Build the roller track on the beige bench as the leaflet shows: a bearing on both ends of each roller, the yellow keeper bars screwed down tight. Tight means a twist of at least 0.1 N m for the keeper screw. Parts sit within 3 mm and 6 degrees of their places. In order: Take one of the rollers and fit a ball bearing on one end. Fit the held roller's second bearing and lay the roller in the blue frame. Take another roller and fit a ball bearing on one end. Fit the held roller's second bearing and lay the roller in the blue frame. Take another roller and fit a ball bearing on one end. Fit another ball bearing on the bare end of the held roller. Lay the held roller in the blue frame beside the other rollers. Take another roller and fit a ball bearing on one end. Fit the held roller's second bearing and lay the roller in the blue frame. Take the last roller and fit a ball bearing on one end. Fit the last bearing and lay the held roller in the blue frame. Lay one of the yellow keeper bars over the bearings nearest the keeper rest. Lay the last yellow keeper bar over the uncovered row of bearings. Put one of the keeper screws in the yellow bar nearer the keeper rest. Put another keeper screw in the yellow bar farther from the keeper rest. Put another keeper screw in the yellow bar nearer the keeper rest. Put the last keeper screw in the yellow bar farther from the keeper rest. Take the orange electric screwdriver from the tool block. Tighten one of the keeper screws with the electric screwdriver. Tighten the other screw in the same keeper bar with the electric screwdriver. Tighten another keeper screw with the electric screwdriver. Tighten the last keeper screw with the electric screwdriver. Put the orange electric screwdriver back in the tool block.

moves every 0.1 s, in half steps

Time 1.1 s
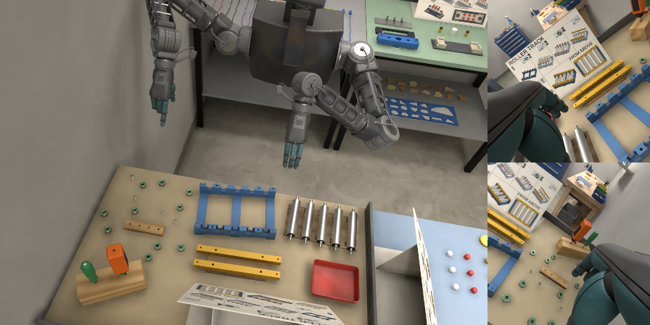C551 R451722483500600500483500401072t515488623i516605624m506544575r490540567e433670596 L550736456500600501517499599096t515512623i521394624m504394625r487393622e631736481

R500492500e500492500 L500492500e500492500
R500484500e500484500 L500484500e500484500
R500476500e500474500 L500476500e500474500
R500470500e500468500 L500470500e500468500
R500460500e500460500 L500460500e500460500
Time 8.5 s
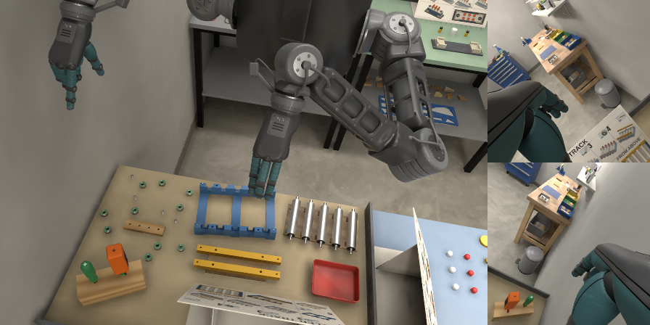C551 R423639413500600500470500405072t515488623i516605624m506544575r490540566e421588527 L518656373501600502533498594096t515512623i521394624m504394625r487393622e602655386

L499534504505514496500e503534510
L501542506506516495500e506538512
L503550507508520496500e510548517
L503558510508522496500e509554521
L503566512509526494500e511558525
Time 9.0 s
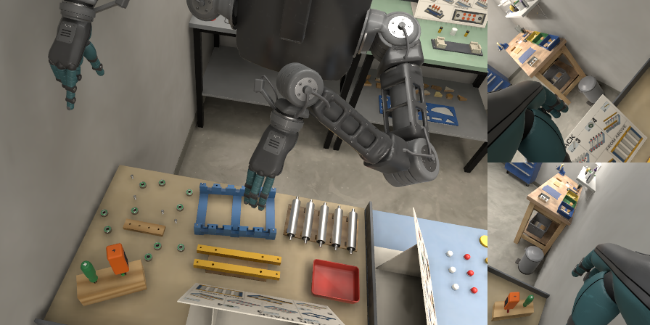C551 R423639413500600500470500405072t515488623i516605624m506544575r490540566e421588527 L519668375506600507548491587096t515512623i521394624m504394625r487393622e604666390

L505570514509528494500e512562531
L508576516511530495500e515566538
L510580520510530497500e518570543
L512586524510532497500e521570550
L516588526508534496500e523570556
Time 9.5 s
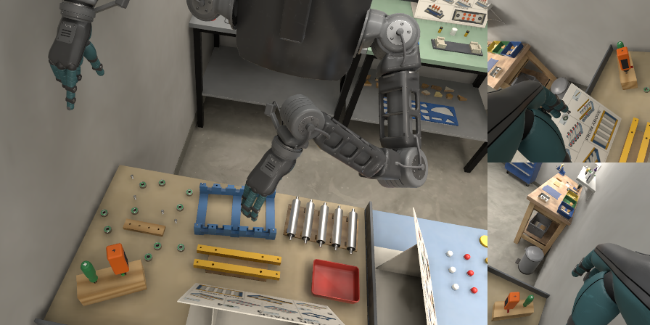C551 R423639413500600500470500405072t515488623i516605624m506544575r490540566e421588527 L521688380512598514569482570096t515512623i521394624m504394625r487393622e608682400

L518592530507534497500e525570565
L523594534507534500500e527570572
L526596539507534500500e531566577
L530594541504534501500e532558582
L530594544504534501500e533552588
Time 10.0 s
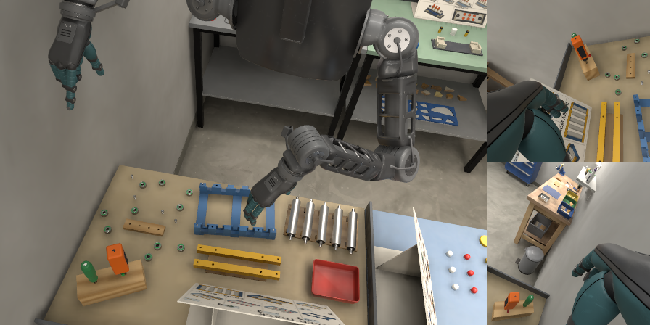C551 R423639413500600500470500405072t515488623i516605624m506544575r490540566e421588527 L527709389517598514585479547096t515512623i521394624m504394625r487393622e615699418

L533594546502532501500e533546591
L535592550502532501500e535540592
L540588554499530502500e535534595
L542582555499530502500e537526596
L545578557499528502500e535518595
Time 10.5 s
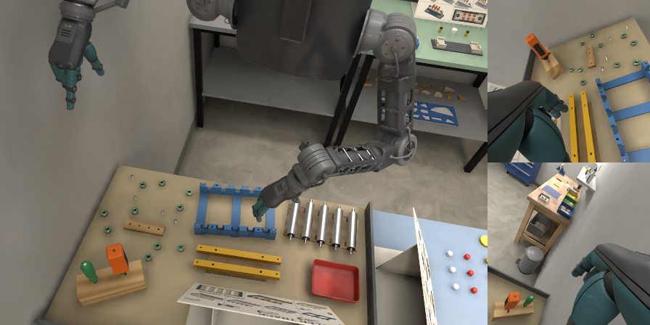C551 R423639413500600500470500405072t515488623i516605624m506544575r490540566e421588527 L538734403519598510596480519096t515512623i521394624m504394625r487393622e624709442

L545574557499528502500e534510593
L547570558497526500500e533504591
L545564557497524500500e531496587
L545558557496522499500e530492581
L543552556496522499500e528488574
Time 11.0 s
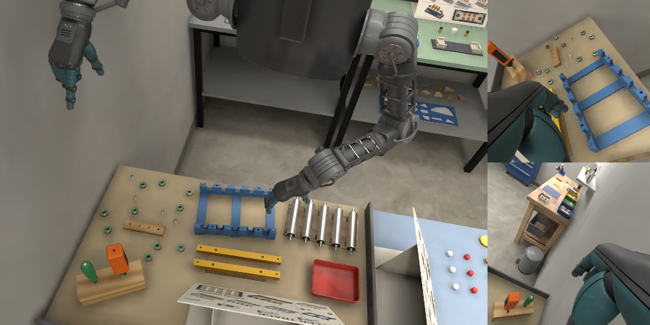C551 R423639413500600500470500405072t515488623i516605624m506544575r490540566e421588527 L549751417519598503598481499096t515512623i521394624m504394625r487393622e633709464

L543546553497522498500e525486568
L539538548497520498500e521484562
L536534543498516499500e519482556
L532528541498514499500e518482550
L529524536498512499500e517484542
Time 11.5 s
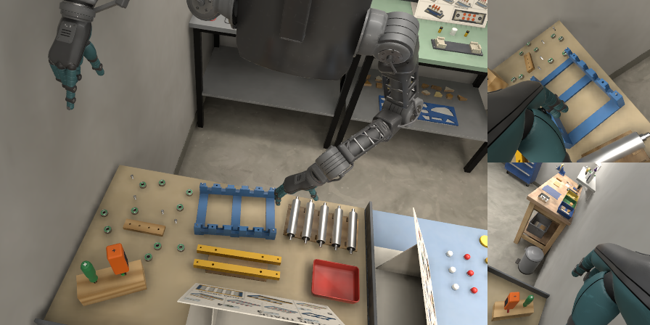C551 R423639413500600500470500405072t515488623i516605624m506544575r490540566e421588527 L559759429520598498597480484096t515512623i521394624m504394625r487393622e639705480

L525518530497512500500e514486535
L520514524498510499500e512488528
L515510516498506499500e508490520
L509508511498504499500e503494512
hold
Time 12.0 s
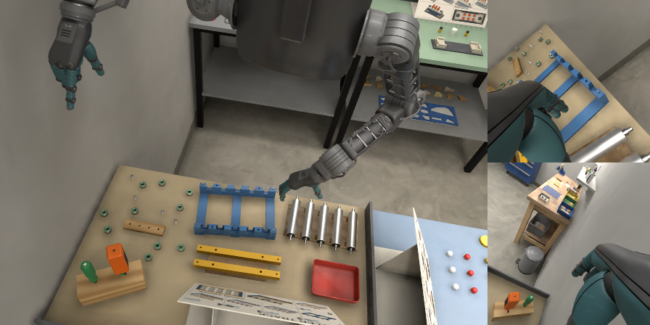C551 R423639413500600500470500405072t515488623i516605624m506544575r490540566e421588527 L563763433520598495595479478096t515512623i521394624m504394625r487393622e641702486

hold
hold
L500522500t500494501i500506501m500507500r500507500
L500548500t500489501i500512501m500512500r500512500
L500574500t500488501i500514501m500512500r500512500
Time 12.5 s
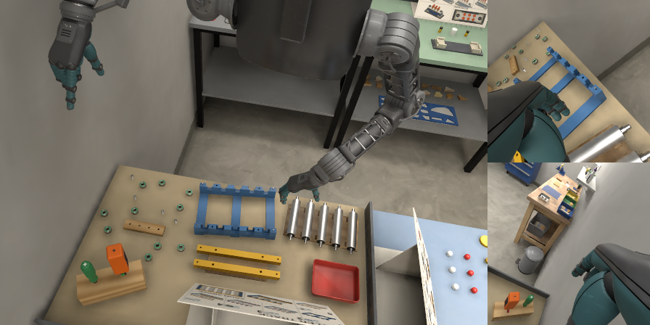C551 R423639413500600500470500405072t515488623i516605624m506544575r490540566e421588527 L563769433520598495595479478085t515504624i521404626m504403625r488402622e641703486

L498582499t500487500i500512500m500512500r500512500
L500572500t500488500i500511500m500512500r500512500e481508499
L499552502t500488500i500511500m500512500r500512500
L500528500t500487500i500511500m500512500r500512500
L500510500t500499500i500502500m500504500r500506500
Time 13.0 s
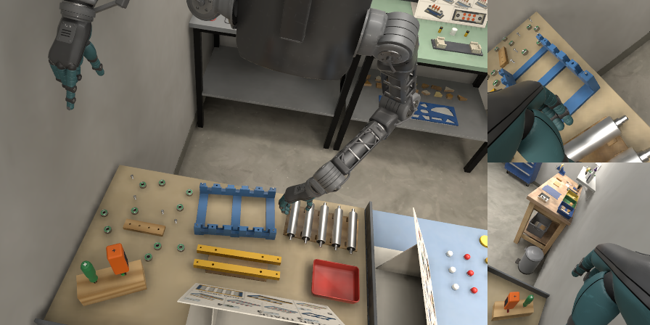C551 R423639413500600500470500405072t515488623i516605624m506544575r490540566e421588527 L563782433520598495595479478049t515486624i521421626m504421625r488420622e638704485

Lt500494500i500503500m500501500r500505500
Lt500498500i500504500m500505500r500504500
Lm500505500
Lt500500499i500501500m500502500
Lt500490499i500506499m500502499 B499500501
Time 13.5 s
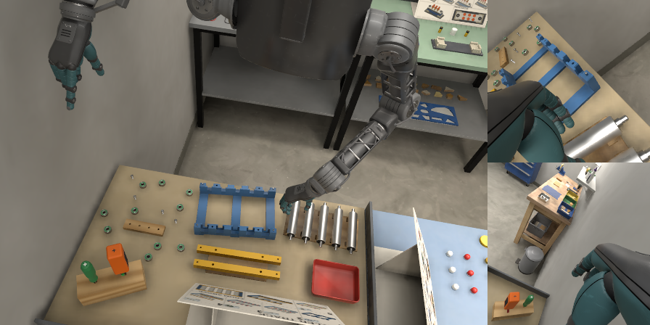C551 R423639413500600500470500405072t515488623i516605624m506544575r490540566e421588527 L563782434520598495595479478044t515483624i521425626m504424625r488425622e638704485

Lt500496500i500503500 B499500508
Lt500489499i500507499m500504499 B500500521
Lt500503500i500498500m500500501 B500500537
B500500552
B500500564
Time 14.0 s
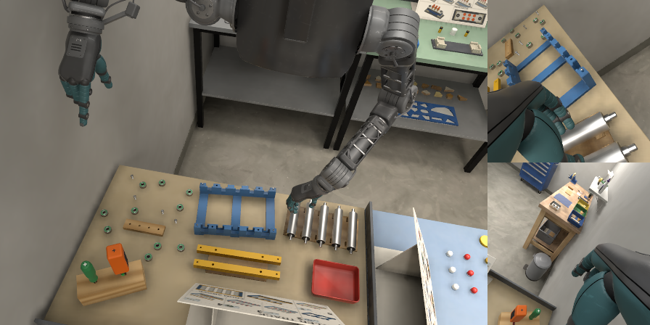C551 R433639399500600500481500402072t515488623i516605624m506544575r490540566e419588515 L570782436521598498597479489038t515479624i521427625m504426625r488425622e638704494

Lt500502501 B500500572
B500500576
B500500577
B500500575
B500500569
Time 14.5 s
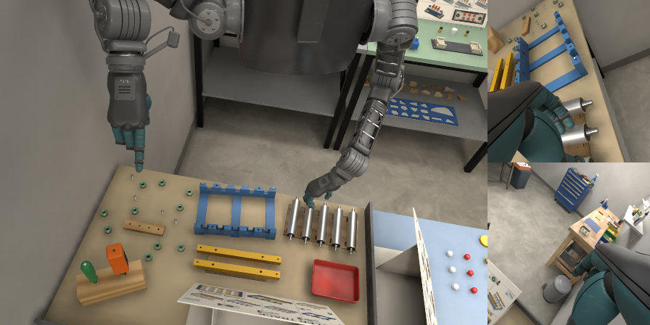C551 R462639373499600500507500400072t515488623i516605624m506544575r490540566e418588481 L584782444520598503597479515039t515480625i521426625m504426626r488425622e635704518

B500500559
B500500546
B500500531
B500500515
hold
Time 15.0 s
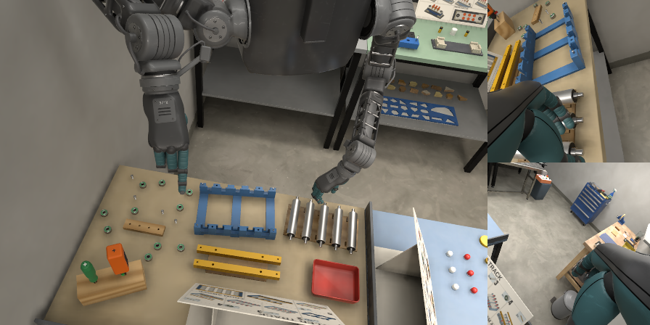C551 R477639364499600500519500402072t515488623i516605624m506544575r490540566e421588462 L590782449520598505594479526039t515480625i521426625m504426626r488425622e630704530

hold
hold
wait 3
R501504498
R501508498501498498500
R502514497501496496500e487522491
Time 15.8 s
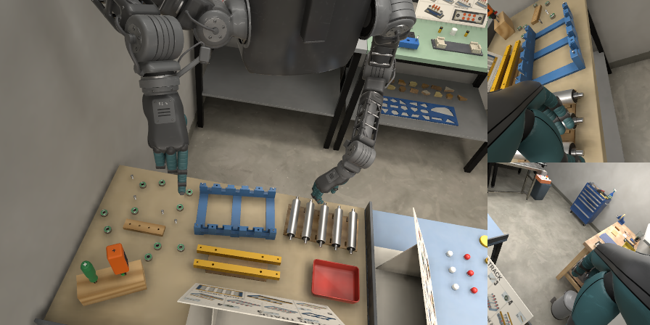C551 R477640363500600500520500402072t515488623i516605624m506544575r490540566e420588462 L590782449520598505594479526039t515480625i521426625m504426626r488425622e630704530

R502520494501496496500e482530487
R503526492499496494500e482534484
R506530492499494494500e481540482
R507534490500492493500e478548479
R508540486500492493500e478556476
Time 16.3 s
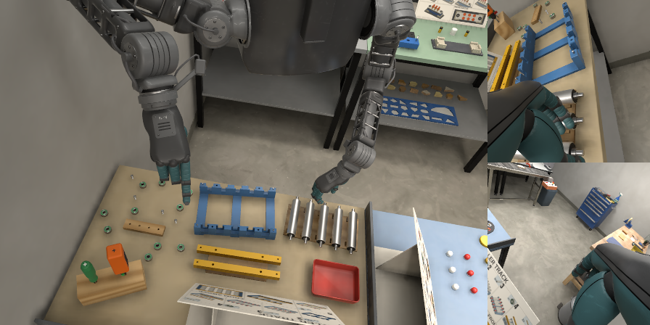C551 R478647362505600500525499403072t515488623i516605624m506544575r490540566e416598458 L590782449520598505594479526039t515480625i521426625m504426626r488425622e630704530

R507546483499492492500e479562475
R510552480497492490500e478570476
R509556477495494489500e480580473
R509562474494494491500e482590474
R506568475493496490500e486596478
